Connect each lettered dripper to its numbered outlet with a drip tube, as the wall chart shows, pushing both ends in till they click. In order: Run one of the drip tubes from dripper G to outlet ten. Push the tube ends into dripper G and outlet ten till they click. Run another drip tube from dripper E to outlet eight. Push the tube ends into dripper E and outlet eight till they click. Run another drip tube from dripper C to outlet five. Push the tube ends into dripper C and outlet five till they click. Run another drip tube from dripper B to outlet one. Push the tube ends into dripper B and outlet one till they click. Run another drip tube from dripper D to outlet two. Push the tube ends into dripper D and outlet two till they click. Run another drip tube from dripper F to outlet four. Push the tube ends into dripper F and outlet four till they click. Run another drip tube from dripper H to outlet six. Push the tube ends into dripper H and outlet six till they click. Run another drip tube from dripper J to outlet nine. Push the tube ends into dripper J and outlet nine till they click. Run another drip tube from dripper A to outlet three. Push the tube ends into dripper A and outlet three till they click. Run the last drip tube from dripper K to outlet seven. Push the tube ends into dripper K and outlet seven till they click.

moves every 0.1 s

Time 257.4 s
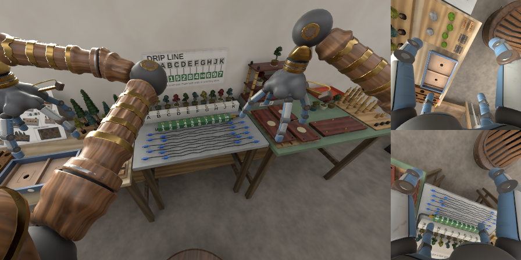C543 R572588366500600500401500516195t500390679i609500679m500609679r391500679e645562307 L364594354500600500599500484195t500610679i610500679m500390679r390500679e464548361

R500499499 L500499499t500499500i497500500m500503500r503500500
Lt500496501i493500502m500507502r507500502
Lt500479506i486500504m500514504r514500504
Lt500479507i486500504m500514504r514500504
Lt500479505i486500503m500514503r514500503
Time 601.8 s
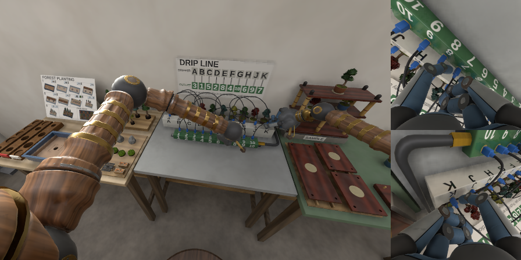C543 R612649429459572556458430558000t500532625i523500678m500474567r478500678e657582287 L547658414513572568486569429000t500467625i523499679m500527567r478500678e443563365

Lt500499495e488535500
Lt500499496e490534499
Le492532498
Lt500498497e493534497
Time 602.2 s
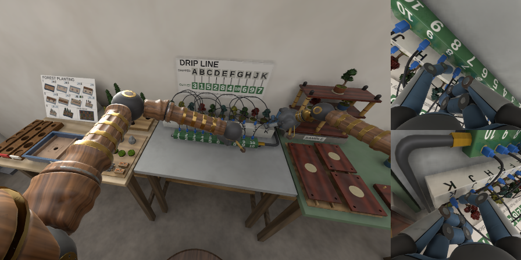C543 R612650429459572556458430558000t500533625i523500678m500474567r478500678e657582287 L547659414514573567486569429000t500467625i523499679m500527567r478500678e438576365

Rt500501495 Le495533496
Le496533495
Rt500501496 Le496535493
Le496535492
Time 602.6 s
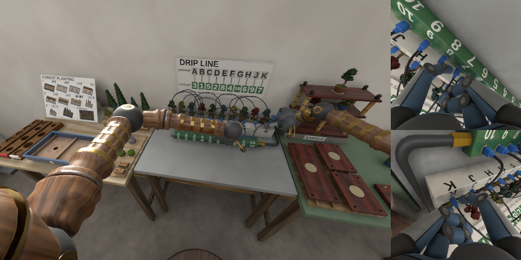C543 R612650429459572556458430558000t500533625i523500678m500474567r478500678e657582287 L547658414514573567486569429000t500467625i523499679m500527567r478500678e434590362

Rt500502497 Lt500499496e498532492
Lt500499495e500532491
Lt500499496r500500501e501531490
Le502531489
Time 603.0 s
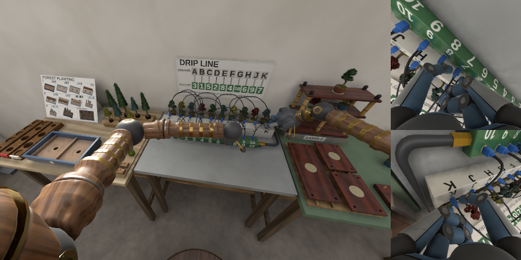C543 R612650429459572556458430558000t500533626i523500678m500474567r478500678e657582287 L547659414514573567486569429000t500467624i523499679m500527567r477500679e433604359

Lt500498497e503531488
Rt500501496 Le504530488
Rt500501495 Le505529487
Rt500501496 Lr500500499e507528486
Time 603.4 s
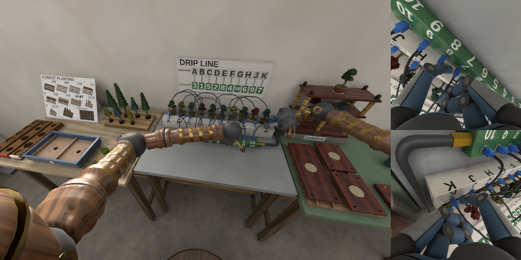C543 R612650429459572556458430558000t500533624i523500678m500474567r478500678e657582287 L547658414514573567486569429000t500467626i523499679m500527567r478500679e434617353

R500496496 L499497496e505522489
R504491490t500502497 L496491490t500499496e501511494
R509484482 L492483481t500499495e495503498
R512476472e513487477 L484476472t500499496e487493503
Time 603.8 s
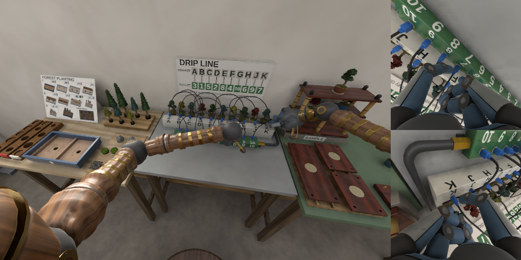C543 R614647425459572556459430558000t500533626i523500678m500474567r478500678e660580283 L545655410514572568486569429000t500467624i523499679m500527567r478500678e434623350

R511473463e515482470 L475473465499503500500e474489504
R508471457498499499500 L465470464498509501500t500498497e458491499
R503473453497499498500t500501496 L456470466496514501500e446493493
R499475453496500498500t500501495 L450473469495516501500e439493488
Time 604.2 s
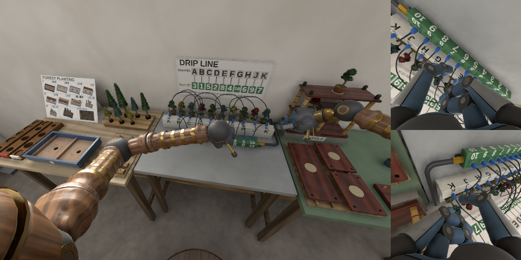C543 R618635408460573556457432559000t500533625i523500678m500473567r478500678e667569267 L532643395522574564477568430000t500467626i523499679m500526567r478500678e416619350

R495479454496500498500t500501496 L447476472496516502500e437492483
R492482454496499498500 L445479475496514502500e437491478
R490486455t500502497 L443481478496513502500t500499496e437491472
R487488456497499499500 L442483480496513502500t500499495
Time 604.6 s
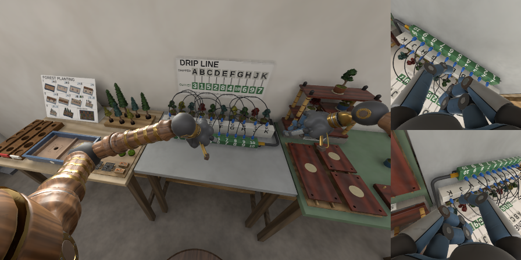C543 R616627388463577553456436562000t500533625i523500678m500474567r478500678e671557252 L509633384534577555461564434000t500467625i523500679m500527567r478500678e389616339

R485489457497499499500 L441484481496513502500t500499496e444501459
R484489458497499498500 L439485483496512502500
R482491459497499498500e499482477 L438486485497511501500t500498497
R481493459497499499500t500501496e498482477 L438488486497510501500
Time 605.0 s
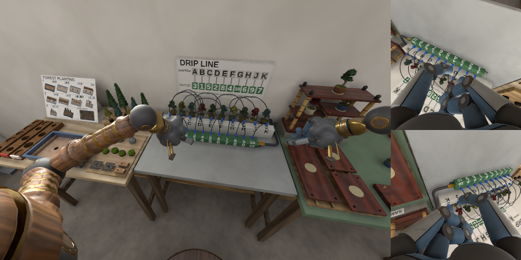C543 R609623370465579550454439564000t500533625i523500678m500473567r478500678e671549239 L484627377541579545448561440000t500467625i523499679m500526567r478500678e365616320

R480494459497499499500t500501495e497483478 L438489486497510502500
R479494460497499499500t500501496e496483480 L438489487497510502500
R479495463e496485481 L441490489497509502500
R481496466498500500500t500502497 L445492491498508501500t500499496
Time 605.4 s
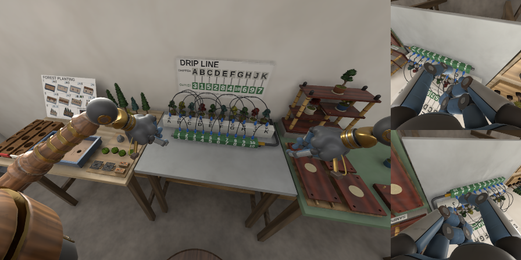C543 R601621353466581547452442566000t500533625i523500678m500474567r478500678e669541228 L458622371545581537438558447000t500467625i523499679m500527567r478500678e348613296

R484497472498500500500 L454493492498507501500t500499495
R488498480 L466495494498505501500t500499496
R493499488499499500500 L480497497499503501500
R497500494 L491499499t500498497
